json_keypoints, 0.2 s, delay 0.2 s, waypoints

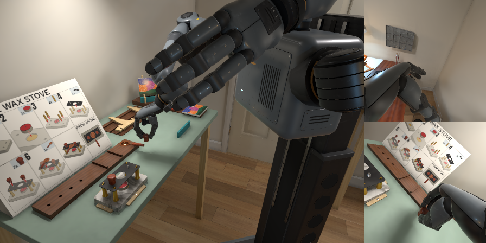R 402 -257 90, 0 -1 -100, 89 -45 0, 16, tips 17 31 123, 25 65 125, 6 64 124, -14 42 57. L 426 263 485, 71 -34 -61, -47 -88 -5, 96, tips 17 13 122, 29 -106 123, 6 -107 125, -18 -107 121. Base. Camera 506 568 563, -25 -86 -45, -96 27 3
{"right": {"points": [402.2, -255.6, 210.2, 386.0, -248.4, 90.2, 418.4, -264.7, 90.3], "thumb": [17.0, 31.4, 123.0], "index": [25.1, 64.7, 124.6], "middle": [5.6, 63.7, 124.2], "ring": [-13.5, 42.3, 56.8]}, "left": {"points": [340.9, 304.3, 558.2, 399.3, 212.1, 481.7, 453.7, 314.3, 487.9], "thumb": [16.9, 12.7, 121.9], "index": [29.1, -106.0, 123.5], "middle": [5.6, -106.9, 124.6], "ring": [-18.0, -107.0, 121.0]}, "base": [0.0, 0.0, 0.000]}

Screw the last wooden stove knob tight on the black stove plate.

{"right": {"points": [449.9, -156.2, 220.2, 440.0, -156.5, 100.1, 461.8, -155.3, 100.3], "thumb": [18.1, 40.4, 121.0], "index": [25.2, 59.1, 123.2], "middle": [5.6, 59.2, 122.6], "ring": [-13.3, 41.5, 57.2]}, "left": {"points": [340.6, 304.1, 558.4, 398.8, 211.9, 481.7, 453.0, 314.3, 487.5], "thumb": [16.8, 12.6, 122.0], "index": [29.1, -105.9, 123.5]}, "base": [0.1, 0.0, 0.000]}
